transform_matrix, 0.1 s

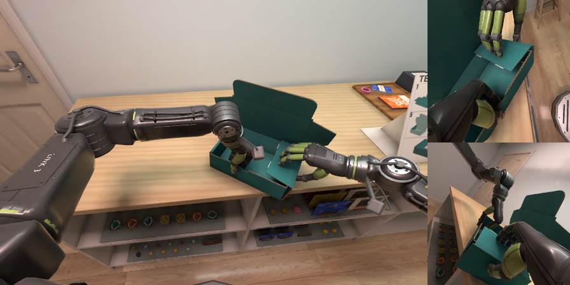R 466 -141 931, 18 53 -83, 28 78 56, 55, tips 15 11 124, 21 81 126, 4 81 125, -13 80 122, -28 82 109. L 456 12 898, -20 18 -96, -71 65 27, 0, tips 12 -37 123, 17 -53 124, 4 -49 123, -12 -46 120, -28 -51 109. Base. Head 12 46. Camera 100 14 1384, 68 14 -72, 20 -98 0
right matrix: -0.944 0.275 0.183 0.466 0.330 0.784 0.525 -0.141 0.001 0.556 -0.831 0.931; gripper: 0.055; thumb: 0.015 0.011 0.124; index: 0.021 0.081 0.126; middle: 0.004 0.081 0.125; ring: -0.013 0.080 0.122; little: -0.028 0.082 0.109
left matrix: -0.679 -0.706 -0.199 0.456 -0.734 0.654 0.183 0.012 0.001 0.270 -0.963 0.898; gripper: 0.000; thumb: 0.012 -0.037 0.123; index: 0.017 -0.053 0.124; middle: 0.004 -0.049 0.123; ring: -0.012 -0.046 0.120; little: -0.028 -0.051 0.109
base: 0.000 0.000 0.000
head: 0.201 0.801

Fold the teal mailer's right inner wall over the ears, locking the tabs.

right matrix: -0.944 0.296 0.147 0.469 0.331 0.838 0.434 -0.135 0.006 0.458 -0.889 0.928; gripper: 0.053; thumb: 0.015 0.014 0.124; index: 0.021 0.080 0.126; middle: 0.004 0.082 0.126; ring: -0.013 0.075 0.122; little: -0.027 0.077 0.109
left matrix: -0.683 -0.702 -0.203 0.458 -0.731 0.656 0.188 0.013 0.001 0.277 -0.961 0.896; thumb: 0.009 -0.064 0.111; index: 0.020 -0.035 0.116; middle: 0.004 -0.044 0.119; ring: -0.012 -0.045 0.120
head: 0.200 0.800
